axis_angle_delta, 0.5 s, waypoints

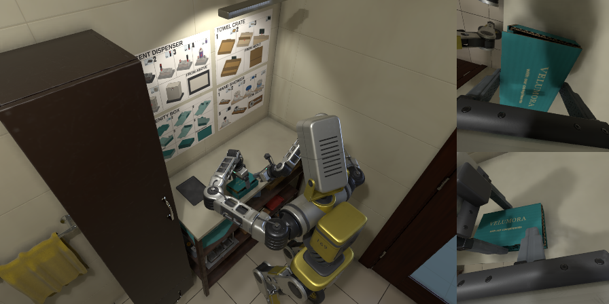R 448 -43 903, 68 22 -70, 21 -97 -10, 0. L 478 33 874, -12 -17 -98, 98 11 -14, 98. Base. Camera -257 662 2032, 58 -43 -69, -60 -80 0

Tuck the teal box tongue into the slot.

right position: -0.1 0.0 -1.0; rotation: 0.18 0.98 -0.12 0.4; gripper: 0.2
left position: 0.1 0.0 0.0; rotation: 0.04 -1.00 -0.01 3.1; gripper: 9.5
base: 0.0 0.0 0.0
